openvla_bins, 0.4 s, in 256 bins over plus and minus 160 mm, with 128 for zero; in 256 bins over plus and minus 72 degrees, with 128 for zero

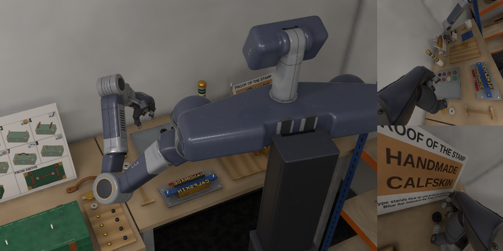R 361 -48 2077, 0 76 66, 33 -62 71, 30, tips 16 17 107, 16 80 112, 6 43 74, -10 40 66, -22 39 59. L -148 -14 1589, 0 75 66, -62 52 -59, 21, tips 15 -22 124, 15 -72 126, 7 -44 74, -10 -41 66, -21 -40 60. Base. Camera 2147, 0 -75 -66

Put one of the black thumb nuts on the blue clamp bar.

127 137 136 128 128 128 63 128 129 128 128 126 128 128 128 128 128 128 128 128 128 128 128 128 128 128 128 128 54 128 128 128 128 128 128 128 128 128 128 128 128 128 128 128 128 128 128
